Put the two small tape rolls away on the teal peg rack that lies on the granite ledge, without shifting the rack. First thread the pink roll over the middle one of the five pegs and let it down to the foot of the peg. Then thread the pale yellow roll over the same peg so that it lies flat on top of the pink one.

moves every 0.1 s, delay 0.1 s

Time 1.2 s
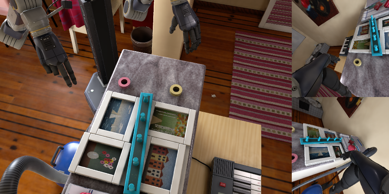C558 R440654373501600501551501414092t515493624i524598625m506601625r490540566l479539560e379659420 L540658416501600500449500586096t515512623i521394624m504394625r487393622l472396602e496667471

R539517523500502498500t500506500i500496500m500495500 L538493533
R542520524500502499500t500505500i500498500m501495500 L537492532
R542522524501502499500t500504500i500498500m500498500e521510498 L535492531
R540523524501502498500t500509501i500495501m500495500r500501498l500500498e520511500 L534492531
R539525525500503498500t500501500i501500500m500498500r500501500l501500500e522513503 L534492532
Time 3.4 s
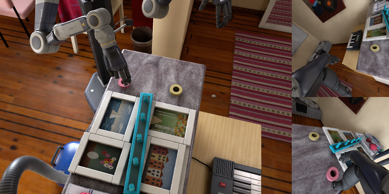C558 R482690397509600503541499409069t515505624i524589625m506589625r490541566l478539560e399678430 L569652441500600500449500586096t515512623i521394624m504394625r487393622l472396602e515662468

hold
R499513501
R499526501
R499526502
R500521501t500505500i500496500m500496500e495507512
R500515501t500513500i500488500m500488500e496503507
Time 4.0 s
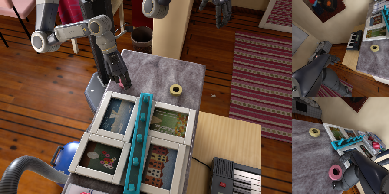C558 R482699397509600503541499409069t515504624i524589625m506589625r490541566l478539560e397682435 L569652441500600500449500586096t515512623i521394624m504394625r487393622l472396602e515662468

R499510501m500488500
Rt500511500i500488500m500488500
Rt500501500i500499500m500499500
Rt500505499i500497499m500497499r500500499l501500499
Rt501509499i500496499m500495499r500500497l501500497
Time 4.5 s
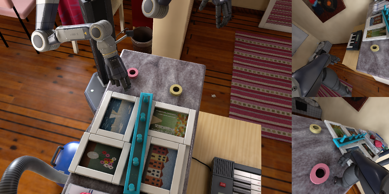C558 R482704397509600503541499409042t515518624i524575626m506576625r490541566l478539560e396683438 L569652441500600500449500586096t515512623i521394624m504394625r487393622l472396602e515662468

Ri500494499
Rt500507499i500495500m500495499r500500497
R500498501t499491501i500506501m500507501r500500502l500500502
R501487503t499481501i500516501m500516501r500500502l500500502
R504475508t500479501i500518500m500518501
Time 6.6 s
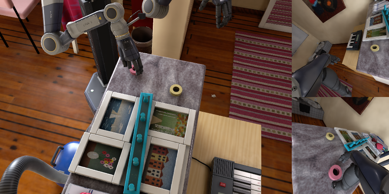C558 R493698415509600503540499409070t515504624i524589626m506589625r490540566l479539559e407682434 L569652441500600500449500586096t515512623i521394624m504394625r487393622l472396602e515662468

R499510501t500513500i500489500m500488500e495501502
R499504500t500512500i500489500m500488500
Rt500501500i500499500m500499500
R500500501t500504499i500498499m500498499r500500499l500500499
Rt501509499i500497500m500497499r500500497l501500497
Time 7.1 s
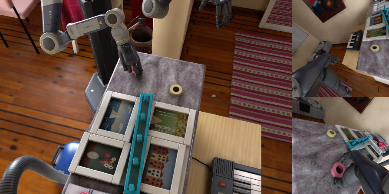C558 R493704415509600503541499409047t515516624i524578626m506577625r490540566l479539559e405683436 L569652441500600500449500586096t515512623i521394624m504394625r487393622l472396602e515662468

Ri500496499
Rt501509499i499495499m500494499r500500497
R499498501t500509499i499494499m500493499r500500497l501501497
R499490501
R500480500m500494499r500500497
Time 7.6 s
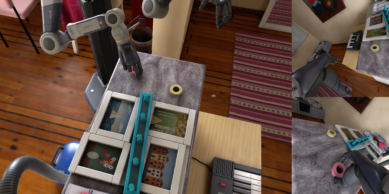C558 R493703415509600503540499409044t515518624i524577625m506576625r490540561l479539555e405683436 L569652441500600500449500586096t515512623i521394624m504394625r487393622l472396602e515662468

R500469500m500495499r500500497l500500498
R500461498
R500459488500501500500e516479474
R501462475t501510499r500501498l500501498e512476473
R502474461e505480479
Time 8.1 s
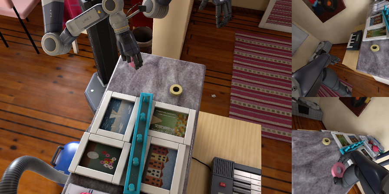C558 R494684411509600503540499408043t515517624i524576625m506576625r491540558l479540553e412676426 L569652441500600500449500586096t515512623i521394624m504394625r487393622l472396602e515662468

R502488452500501500500e499485485
R502496450r499501499l500501499e497487489
R502499450e498488490
R503500450499501500500e500488490
R504500451t500510498r500502499e503486489
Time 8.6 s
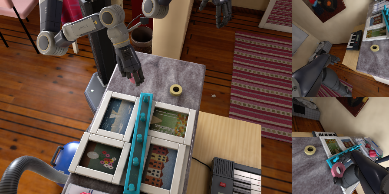C558 R495679384509600503539500408043t515517625i524576625m506576625r490542556l478541551e413667417 L569652441500600500449500586096t515512623i521394624m504394625r487393622l472396602e515662468

R504499451499501499500e505485489
R503499450e507484490
R503500450e510482490
R504501449499501500500e514479489
R503501448
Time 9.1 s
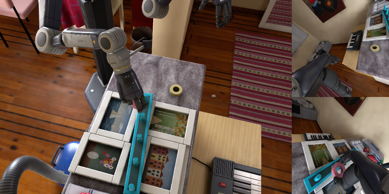C558 R498679355509600503538500407043t515517624i524576625m506576625r490543556l478542551e416658411 L569652441500600500449500586096t515512623i521394624m504394625r487393622l472396602e515662468

R502500450499501500500
R502502457
R502506466498501499500
R501509478
R500510488499501500500
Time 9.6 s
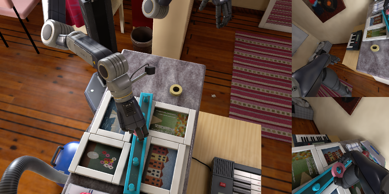C558 R499681331509600503536499407043t515517624i524576625m506576625r490543556l478542551e427646407 L569652441500600500449500586096t515512623i521394624m504394625r487393622l472396602e515662468

R499506496
hold
hold
hold
hold
hold
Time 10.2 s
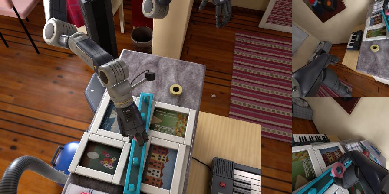C558 R499683329509600502535499407043t515517624i524576625m506576625r490543556l478542551e429645407 L569652441500600500449500586096t515512623i521394624m504394625r487393622l472396602e515662468

R500500502
hold
hold
R499499502
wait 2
R499500502
R500502502
R500504501
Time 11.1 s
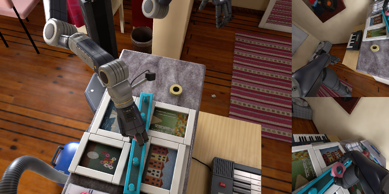C558 R500684329509600502536499407043t515517624i524576625m506576625r490543556l478542551e429645407 L569652441500600500449500586096t515512623i521394624m504394625r487393622l472396602e515662468

R500505501
R500505501
R499505502
R499505502
R499505501
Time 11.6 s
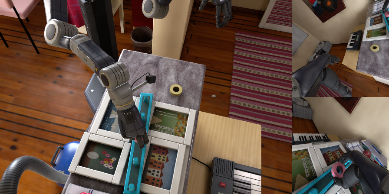C558 R500687329509600502536499407043t515517624i524576625m506576625r490543556l478542551e430646408 L569652441500600500449500586096t515512623i521394624m504394625r487393622l472396602e515662468

R500505502
R500504502
R499504502
R499504502
R499505501
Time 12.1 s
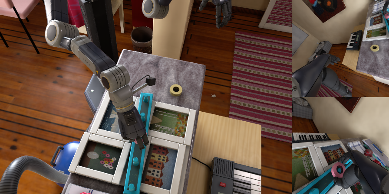C558 R500690329509600502536499407043t515517624i524576625m506576625r490543556l478542551e430647408 L569652441500600500449500586096t515512623i521394624m504394625r487393622l472396602e515662468

R499505501
R499504502
R500504502
R499504502
R499505502
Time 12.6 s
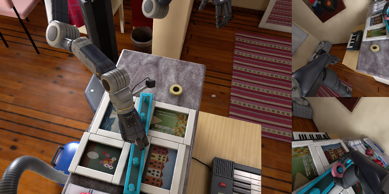C558 R500693329509600502536499407043t515517624i524576625m506576625r490543556l478542551e430648409 L569652441500600500449500586096t515512623i521394624m504394625r487393622l472396602e515662468

R499505501
R500504501
R500504501
R499504502
R499504502
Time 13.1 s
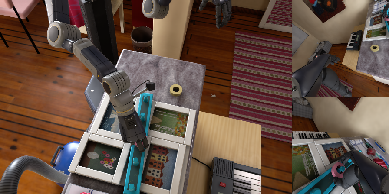C558 R500696329509600502535499407043t515517624i524576625m506576625r490543556l478542551e431649409 L569652441500600500449500586096t515512623i521394624m504394625r487393622l472396602e515662468

R499503502
R499499502
hold
hold
hold
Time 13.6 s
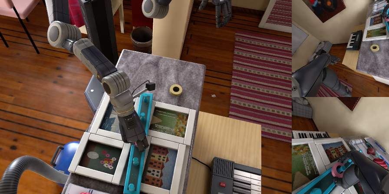C558 R500697329509600502536499407043t515518624i524576625m506576625r490543556l478542551e431649409 L569652441500600500449500586096t515512623i521394624m504394625r487393622l472396602e515662468

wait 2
Rt500506499i500498500m500497499
Rt500501500i500499500m500499500
Rt500499500i500501500m500501500
Rt500498500i500503500m500503500
Rt500497500i500504500m500504500
Rt500497500i500504500m500504500
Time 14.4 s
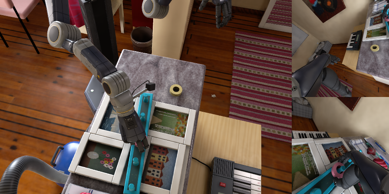C558 R500696329509600502535499407047t515515624i524578625m506578625r490543556l478542551e431649409 L569652441500600500449500586096t515512623i521394624m504394625r487393622l472396602e515662468

Rt500497500i500502500m500503500
Rm500503500
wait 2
R499496502t500494500i500506500m500507500r500499502l500499501
R499489502t500492500i500508500m500510500r500498506l500498505
R499480501m500507500r500498504l500499504
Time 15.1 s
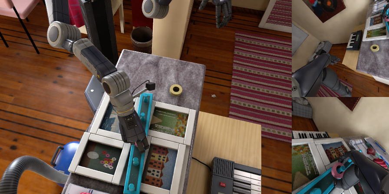C558 R500696329509600502536499407059t515510624i524584625m506585625r490543557l478541551e431649409 L569652441500600500449500586096t515512623i521394624m504394625r487393622l472396602e515662468

R500472502m500502500r500497504l501499506
R503468508500499500500r500498504
R509467519500498500500l501499504
R517474531500497500500l500500502
R523487540500496500500r500500502
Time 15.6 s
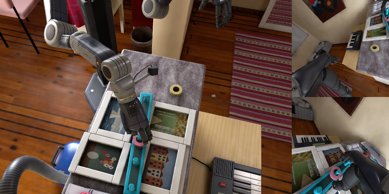C558 R503680334510600502537498407070t515504624i524589625m506590625r490539564l479539558e429646408 L569652441500600500449500586096t515512623i521394624m504394625r487393622l472396602e515662468

R526497544500496500500l500500501e505509505
R527499545500496500500r500501501e507507505
R527499544501496500500r500501501e510505506
R527499544501496500500
R527498545500496500500
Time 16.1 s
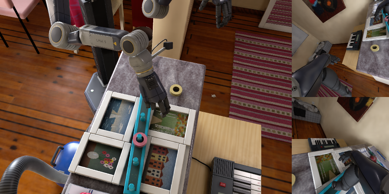C558 R518678358509600503544498410070t515504624i524589625m506590625r490540566l479539560e432651410 L569652441500600500449500586096t515512623i521394624m504394625r487393622l472396602e515662468

R527499545500496500500
R526502544500496501500
R525507542500496501500
R522513538501495500500e513504508
R516520527501496500500
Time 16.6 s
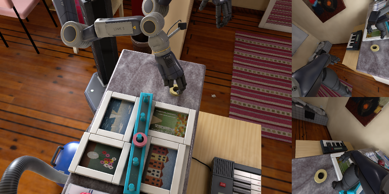C558 R533680382508600503551499414070t515504624i524589625m506590625r490540566l479539560e440654415 L569652441500600500449500586096t515512623i521394624m504394625r487393622l472396602e515662468

R509523516500497500500
R504519508500497499500
R501512503500498499500
R499505501
hold
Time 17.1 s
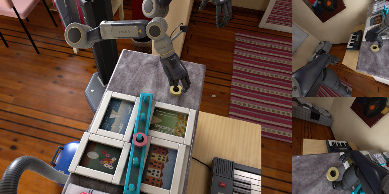C558 R537690388508600504555499417070t515504624i524589625m506590625r490540566l479539560e442658419 L569652441500600500449500586096t515512623i521394624m504394625r487393622l472396602e515662468

hold
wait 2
R499499500
R498499499
hold
R499499501
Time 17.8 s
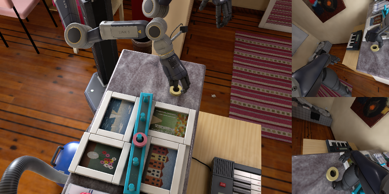C558 R537690387509600504555499417070t515504624i524589625m506590625r490540566l479539560e442658419 L569652441500600500449500586096t515512623i521394624m504394625r487393622l472396602e515662468

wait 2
R499513501
R500525501
R500527501
R499522501t500506500i500495500m500496500
R499516501t500513500i500487500m500488500
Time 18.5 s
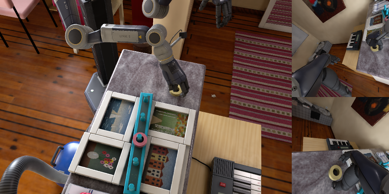C558 R537699387509600504555499417070t515504624i524589625m506590625r490540566l479539560e441662421 L569652441500600500449500586096t515512623i521394624m504394625r487393622l472396602e515662468

R499509501t500513500m500488500
R499504502t500512500i500488500m500488500
Rt501501500i500499500m500499500
Rt501505500i499499500m500499500r500500498l500500498
Rt501509499i499498499m500498499r500500497l501500497
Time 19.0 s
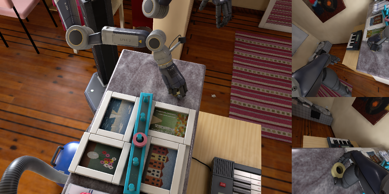C558 R537704388509600504555498417045t515516624i524576625m506578625r490540566l479539560e441663422 L569652441500600500449500586096t515512623i521394624m504394625r487393622l472396602e515662468

hold
Rt500509499i500494499m500494499r500500497l501501497
R499498500r500500497
R499491500l500500498e501494495
R499482500t500509499r500500497l500500498
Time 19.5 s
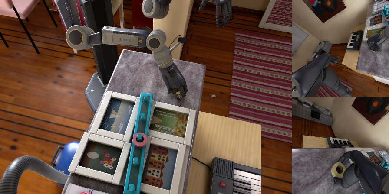C558 R537703387509600504555499417044t515517624i524576625m506577625r490540561l479540555e441663422 L569652441500600500449500586096t515512623i521394624m504394625r487393622l472396602e515662468

R499471499500501500500
R498463498500502500500r500501497l500501498
R493460492500502500500
R487461482500502500500
R480472471500502500500t501510499r499501498l500501498
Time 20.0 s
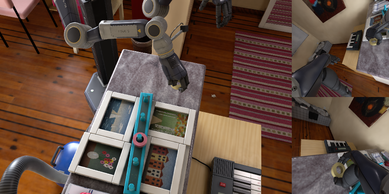C558 R535685384509600504553498415044t514517624i524575625m506577625r491541558l479541553e442657418 L569652441500600500449500586096t515512623i521394624m504394625r487393622l472396602e515662468

R475484464500502500500e487489488
R472493460500502500500e484492489
R471496459500502500500r500502499e485494491
R472499459500503500500e488494492
R473499459500503500500
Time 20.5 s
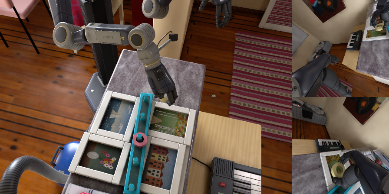C558 R522679363509600504550499413044t515517625i524575625m506577625r490542556l478542551e434652412 L569652441500600500449500586096t515512623i521394624m504394625r487393622l472396602e515662468

R473499459499502500500
R474499460499502500500
R474500461500503500500
R475500462500503500500
R477502467499503500500
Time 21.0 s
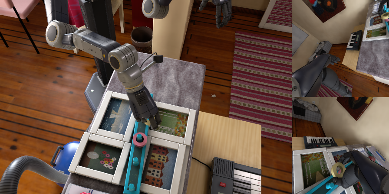C558 R507679340509600504545499411044t515517625i524575625m506577625r490543556l478542551e430648408 L569652441500600500449500586096t515512623i521394624m504394625r487393622l472396602e515662468

R481504474
R487507484499501500500
R493508492
R496506498
hold
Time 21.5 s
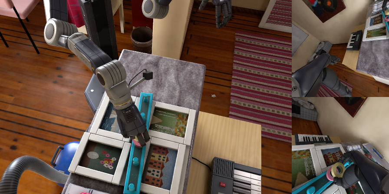C558 R500683328509600503543499410044t515517625i524575625m506577625r490543556l478542551e430645407 L569652441500600500449500586096t515512623i521394624m504394625r487393622l472396602e515662468

hold
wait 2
R500499502
R501499503
hold
hold
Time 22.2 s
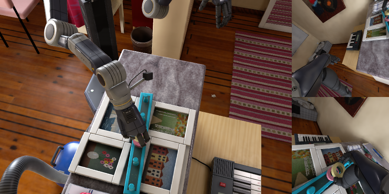C558 R500683329509600502543498410044t515517625i524575625m506577625r490543556l478542551e430645407 L569652441500600500449500586096t515512623i521394624m504394625r487393622l472396602e515662468

hold
R499500502
R499502503
R498504503
R498505502
R499505502
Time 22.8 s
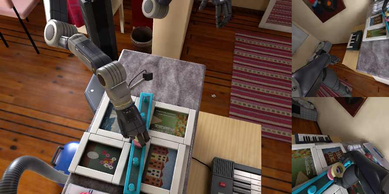C558 R500685329509600502543498410044t515517625i524575625m506577625r490543556l478542551e429647408 L569652441500600500449500586096t515512623i521394624m504394625r487393622l472396602e515662468

R500505502
R500505502
R499504502
R499504502
R499504501
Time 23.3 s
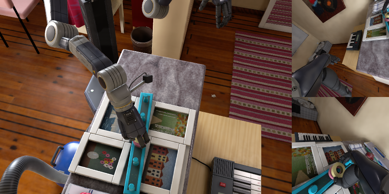C558 R500688329509600503543499410044t515517625i524575625m506577625r490543556l478542551e429648408 L569652441500600500449500586096t515512623i521394624m504394625r487393622l472396602e515662468

R499504502
R500504502
R499505501
R499505502
R499505502
